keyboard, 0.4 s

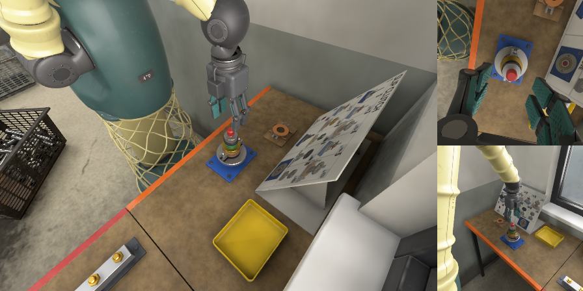R 1 378 395, 0 100 0, 71 0 -70, 63. Base. Camera 588, -6 79 61, 100 7 0

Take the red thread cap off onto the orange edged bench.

> f1 x4
